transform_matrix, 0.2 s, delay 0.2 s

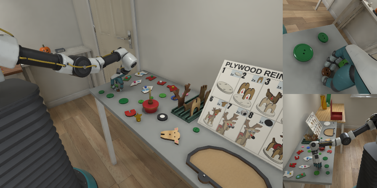R 580 -182 795, 0 0 -100, -11 99 0, 22, tips 15 28 124, 24 65 126, 6 64 125, -10 40 63, -21 39 57. Base. Camera -139 -858 1297, 72 49 -50, 53 -85 -8
matrix: -0.994 -0.110 -0.001 0.580 -0.110 0.994 0.004 -0.182 0.000 0.004 -1.000 0.795; gripper: 0.022; thumb: 0.015 0.028 0.124; index: 0.024 0.065 0.126; middle: 0.006 0.064 0.125; ring: -0.010 0.040 0.063; little: -0.021 0.039 0.057
base: 0.000 0.000 0.000

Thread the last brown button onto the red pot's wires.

matrix: -0.994 -0.110 -0.003 0.578 -0.110 0.994 0.010 -0.181 0.002 0.010 -1.000 0.801; gripper: 0.018; thumb: 0.015 0.031 0.124; index: 0.024 0.064 0.125; ring: -0.010 0.041 0.063
